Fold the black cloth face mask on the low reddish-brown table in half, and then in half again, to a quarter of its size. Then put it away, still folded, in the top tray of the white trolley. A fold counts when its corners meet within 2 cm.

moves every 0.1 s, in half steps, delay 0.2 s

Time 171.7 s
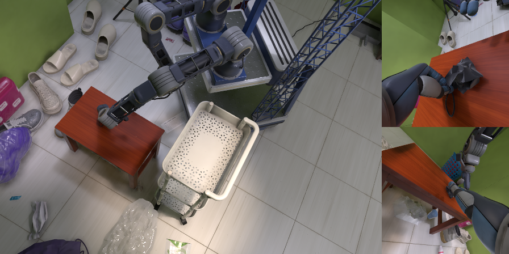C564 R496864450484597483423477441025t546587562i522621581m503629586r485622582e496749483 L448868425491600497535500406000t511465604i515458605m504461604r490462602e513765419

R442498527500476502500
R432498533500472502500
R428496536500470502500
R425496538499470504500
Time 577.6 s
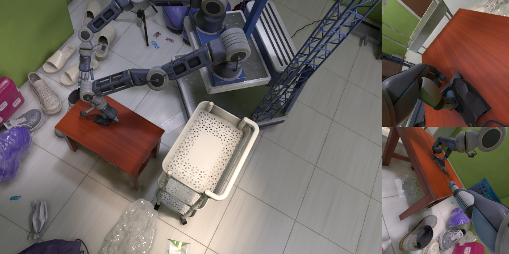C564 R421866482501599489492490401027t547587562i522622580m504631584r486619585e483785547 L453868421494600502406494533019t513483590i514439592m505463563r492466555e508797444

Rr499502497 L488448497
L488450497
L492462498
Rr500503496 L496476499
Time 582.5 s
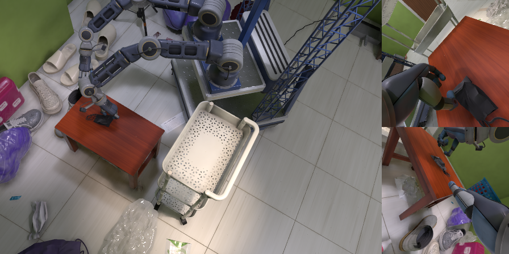C564 R421866482501599489492490401027t547587562i522622580m504631584r486619585e481789554 L454861422494600502406494533019t513483590i514439592m505463563r492466555e498781469

R502502500 L502514500e499518498
hold
Rr500499500
Rr499502497
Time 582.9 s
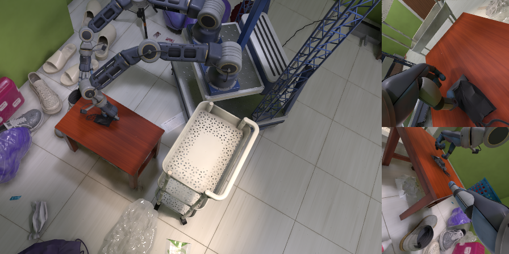C564 R421866482501599489492490401027t547587562i522622580m504631584r486619585e481790555 L454864422494600502406494533019t513483590i514439592m505463563r492466555e498784469

hold
hold
Rr500503496 L500504498
R500498500r500503496 L500512498500502500500
L500518498
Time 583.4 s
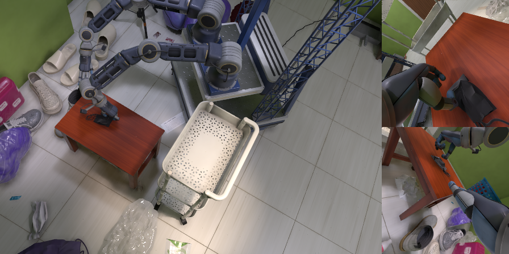C564 R421866482501599489492490401027t547587562i522622580m504631584r485619586e481790554 L454864422494600502406494533019t513483590i514439592m505463563r492466555e498784468

L500522500
L500524500
L500522498
L500518498
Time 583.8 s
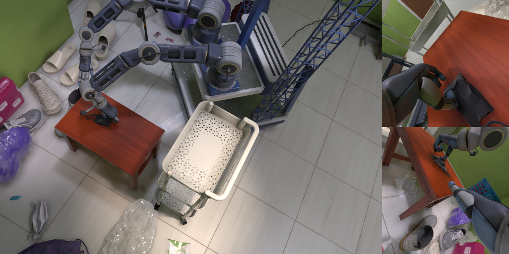C564 R421866482501599489492490401027t547587562i522622580m504631584r485619585e481790554 L454869421494600502406494534019t513483590i514439592m505463563r492466555e498788467

L500512498500500500500
hold
hold
Rr500499500 L500502500
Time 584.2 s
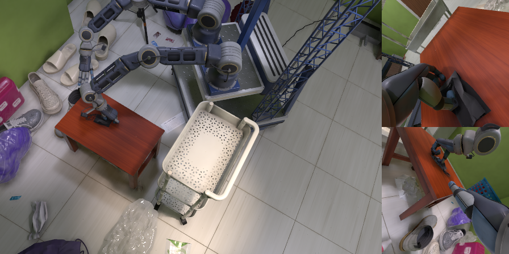C564 R421866482501599489492490401027t547587562i522622580m504631584r485619585e481790554 L454872421495600502406494533019t513483590i514439591m505463563r492466555e498791466

Rr500502497 Lt501495501i501504501
Rr500503496 L500502500
L498502501
L495502503i500505500
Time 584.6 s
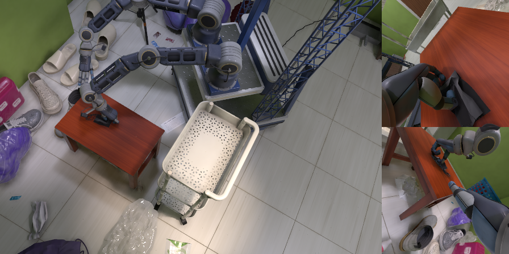C564 R421866482501599489492490401027t547587562i522622580m504631584r486618586e481790554 L453872421495600502406494534014t514480591i515442591m505463563r492466555e498791465

L495504503t500498500
L495502503i500505500
L497502503t500498501i500504501
L495504503i500504501
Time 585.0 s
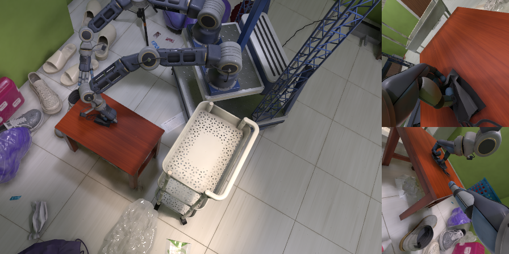C564 R421866482501599489492490401027t547587562i522622580m504631584r486619585e481790554 L452872421495600502406494534008t514476590i515447591m505463563r492466555e498792464

L495504503t501498501i501504501
L495504503t501498500i501505500
L495504503t500498500i500505500
L497504503t500498501i500505500
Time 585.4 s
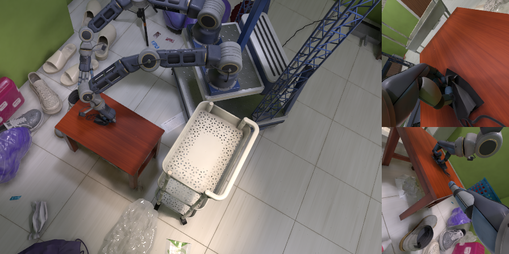C564 R421866482501599489492490401027t547587562i522622580m504631584r486619585e481790554 L451872422495600502406494533002t514472590i516451592m505463563r492466555e498794463

L497504503t500497501i500504500
Rr500499500 Lt500497501i500505500
Rr500502497 Lt500497501
Lt501499501i501505499
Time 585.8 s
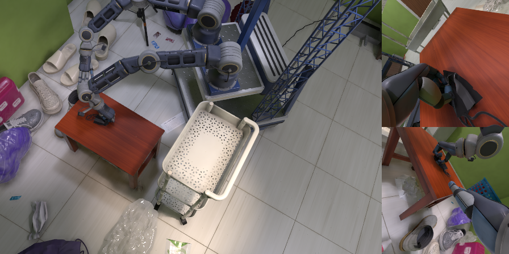C564 R421866482501599489492490401027t547587562i522622580m504631584r486619586e481790554 L450872422495600502406494533000t514470590i516455592m505463563r492466555e498795462

Lt501498499i501503498
Lt501494497i501506496m500500498r500500498
Lt501491496i502509494m500500497
Lt501491496i502510494r500500497
Lm500500497
L500504502r500500498
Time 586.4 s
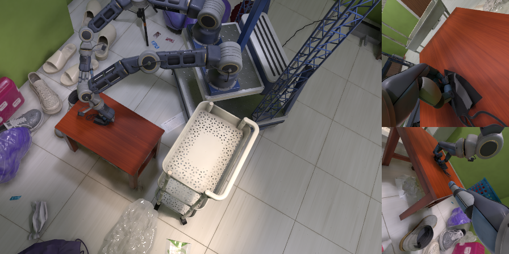C564 R421866482501599489492490401027t547587562i522622580m504631584r486619586e481790554 L450872422495600502406494533000t515468589i516456591m506463560r492466553e498795462

L502498500i502509495m500500497r500500498
L502496500r500500498
L500496502m500500497r500500498
L500490502i502509494r500500498
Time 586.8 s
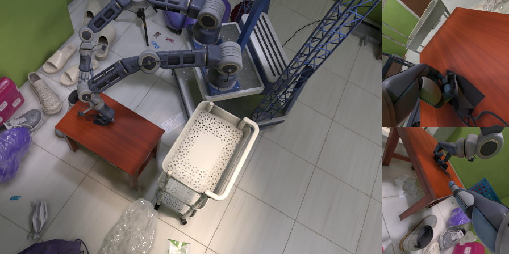C564 R421866482501599489492490401027t547587562i522622580m504631584r486619585e481790554 L450872422495600502406494533000t515468589i516456592m506463557r492466550e498794462

L500484500t501491496m500500498r500499498
L502482500m500500498
L502482500
L500484500m500499498r500499499
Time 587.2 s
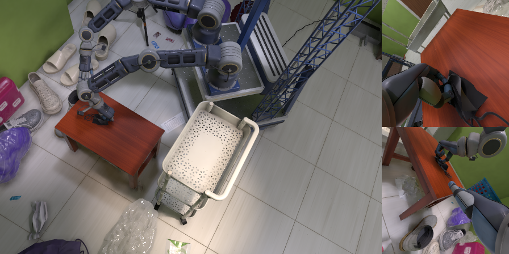C564 R421866482501599489492490401027t547587562i522622580m504631584r486619585e481790554 L450870422495600502406494533000t515468590i516456592m506463554r492465548e498792463

L502488499
L502494500
Lr500499500
hold
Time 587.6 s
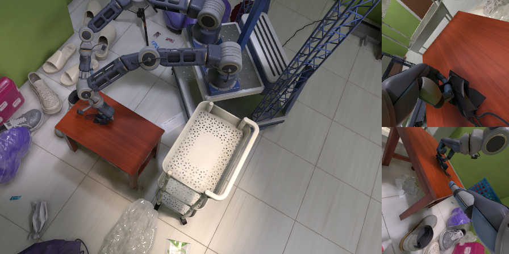C564 R421866482501599489492490401027t547587562i522622580m504631584r486619585e481790554 L450867422495600502406494534000t515468590i516456592m506462552r492465547e498790464

hold
L500488500500502500500
Rr500499500 L496476501500504500500
Rr500502497 L491466504500506500500
L491460504500510498500
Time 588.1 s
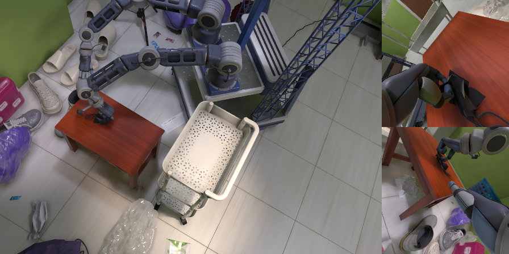C564 R421866482501599489492490401027t547587562i522622580m504631584r486619585e481790554 L450866422495600502406494534000t515468590i516456592m506462552r492464547e498789464

Rr499504495 L491454504500510498500
L493452504500512500500
L495446505500516500500
L495440505500520500500
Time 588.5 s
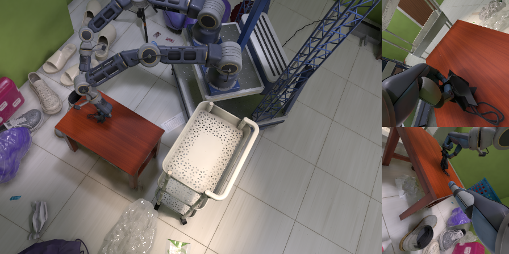C564 R421866482501599489492490401027t547587562i522622580m504631584r486619586e481790554 L448857423496600502409495541000t515468590i516456592m506462552r492464547e498784466

L495436503500522500500
L498436501500520500500
L500448502498516500500
L500462502498512500500
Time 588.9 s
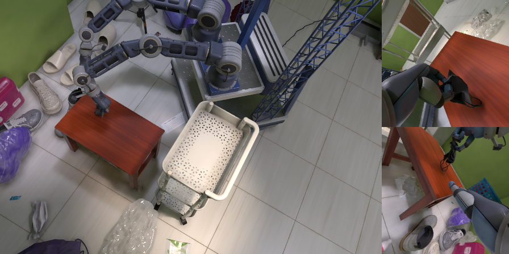C564 R421866482501599489492490401027t547587562i522622580m504631584r485619585e481790554 L446844424496600503416495554000t515468590i516456592m506462552r492464547e499773472

L500480500500508500500
hold
hold
hold
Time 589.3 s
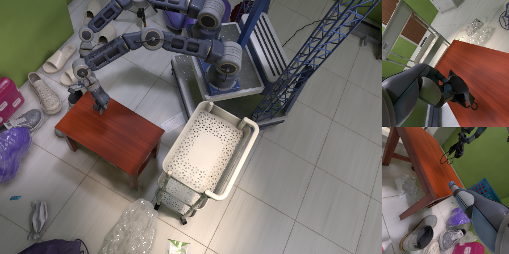C564 R421866482501599489492490401027t547587562i522622580m504631584r485619585e481790554 L446838424497600503421495561000t515468590i516456592m506462552r492464547e499769474

hold
hold
hold
Rr500499500
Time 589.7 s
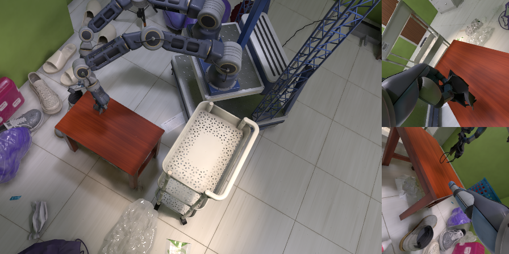C564 R421866482501599489492490401027t547587562i522622580m504631584r485619585e481790554 L446838424497600503421495561000t515468590i516456592m506462552r492464547e499769474

Rr500502497
Rr500503496
hold
hold
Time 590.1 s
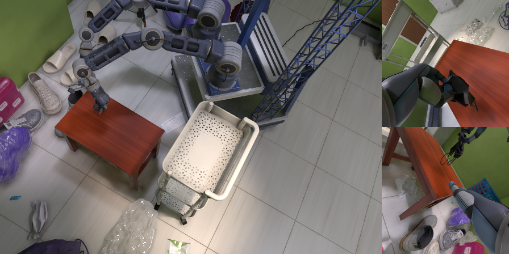C564 R421866482501599489492490401027t547587562i522622580m504631584r485618586e481790554 L446838424497600503421495561000t515468590i516456592m506462552r492464547e499769474

hold
hold
hold
hold
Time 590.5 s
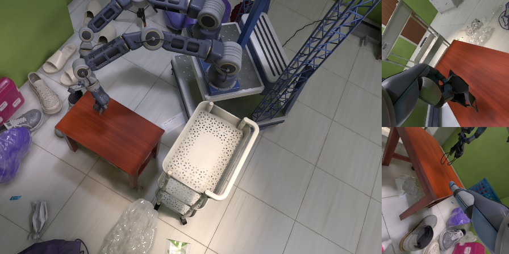C564 R421866482501599489492490401027t547587562i522622580m504631584r485619585e481790554 L446838424497600503421495561000t515468590i516456592m506462552r492464547e499769474

hold
hold
hold
hold
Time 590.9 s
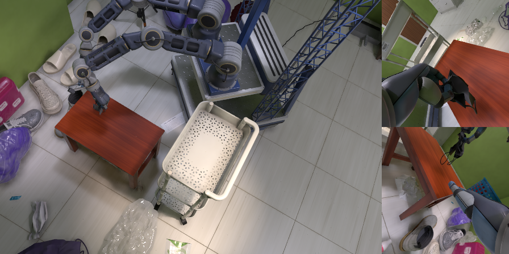C564 R421866482501599489492490401027t547587562i522622580m504631584r485619585e481790554 L446838424497600503421495561000t515468590i516456592m506462552r492464547e499769474

Rr500499500
Rr500502497
hold
hold
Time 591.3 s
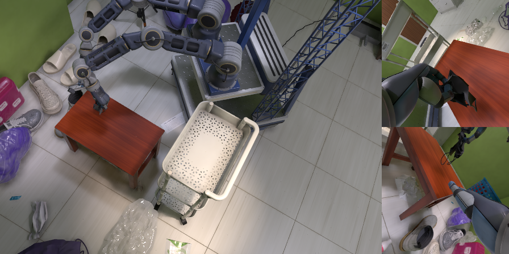C564 R421866482501599489492490401027t547587562i522622580m504631584r486618587e481790554 L446838424497600503421495561000t515468590i516456592m506462552r492464547e499769474

hold
R500496500 L502496500
R500488500e500492498 L502488500e500496502
R502480499e500482498 L500480500e500486502
R502472499e500474498 L500472500e500476500
R500464500e500468498 L502464500e500466500
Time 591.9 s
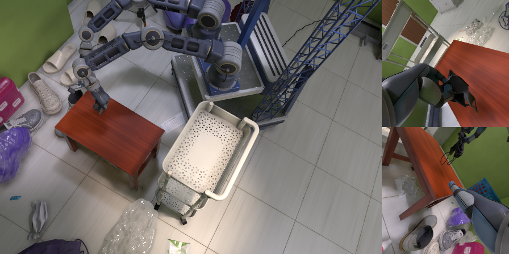C564 R421865482501599489492490401027t547587562i522622580m504631584r486619586e481788554 L446836424497600503421495561000t515468590i516456592m506462552r492464547e499767475

R500456500e500460500 L502458500e500460500
R502448500e500452500 L500448500e500454498
R502442500e500448502 L502442500e500450498
R500446500e500452500 L502444500e500452500
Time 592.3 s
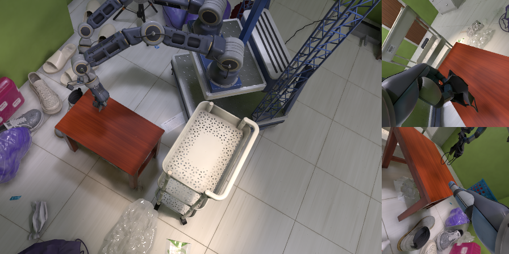C564 R421856482501599489492490401027t547587562i522622580m504631584r486619585e481779554 L446828424497600503421495561000t515468590i516456592m506462552r492464547e499758475

R500450500e500456500 L502450500e500456500
R502454500e500458498 L500456498e500460498
R502456500e500458498 L500456500e500460498
R502456500e500460498 L502456500e500458498
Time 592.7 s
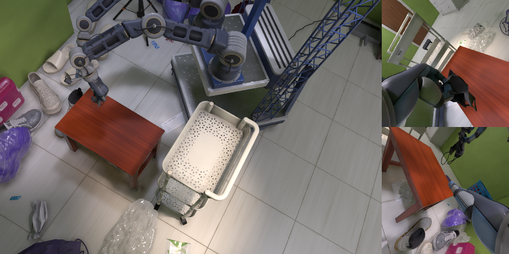C564 R421845482501599489492490401027t547587562i522622580m504631584r486619585e481768555 L446817424497600503421495561000t515468590i516456592m506462552r492464547e499748475

R502454500e500460498 L502454500e500458500
R500454500e500458498 L502454499e500458500
R500454498e499458498 L502454500e500458498
R502460499e500464498 L502460500e500464498
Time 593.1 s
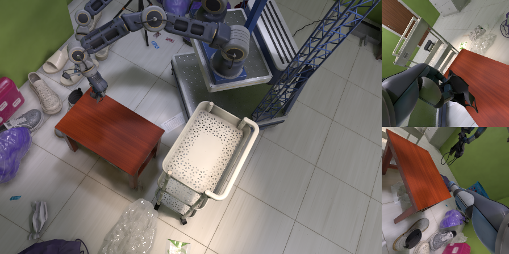C564 R421835482501599489492490401027t547587562i522622580m504631584r486619585e481758555 L446807424497600503421495561000t515468590i516456592m506462552r492464547e499738475

R502464500e500466500 L502464500e500468498
R502466500e500470498 L502466500e498470500
R502462500r500499500e500466498 L500462498e498466500
R500456500r500502497e500460498 L500458500e499460498
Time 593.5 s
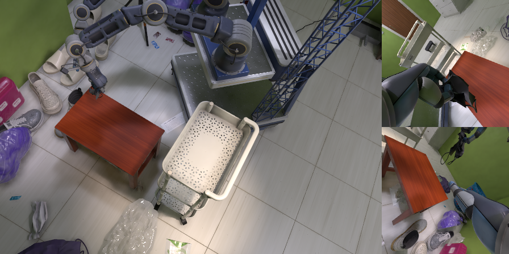C564 R421827482501599489492490401027t547587562i522622580m504631584r486619585e481750555 L446799424497600503421495561000t515468590i516456592m506462552r492464547e499730475

R500454500e499458498 L502454500e500456498
R502456500e500460498 L502456500e500458500
R502454500e500458500 L502454500e500458500
R502452500e500456498 L502452500e500458498
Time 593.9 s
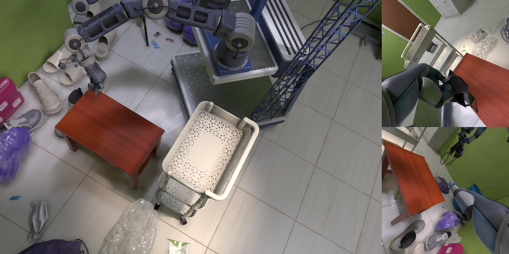C564 R421818482501599489492490401027t547587562i522622580m504631584r486619586e481741555 L446790424497600503421495561000t515468590i516456592m506462552r492464547e499720475

R500458500e499462498 L502458500e500462498
R502462499e499466498 L502464499e499466498
R502460499e500464498 L502462499e498464500
R502462500e499464496 L502462500e498464500
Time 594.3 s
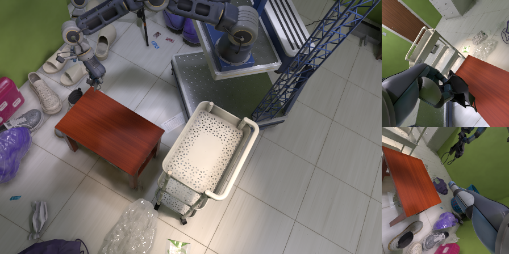C564 R421809482501599489492490401027t547587562i522622580m504631584r486619585e481732555 L446781424497600503421495561000t515468590i516456592m506462552r492464547e499711475

R502470500e499472496 L502470500e499470498
R500480500e499482498 L500478500e500482498
R500488500 L502488500e500492498
L502494500
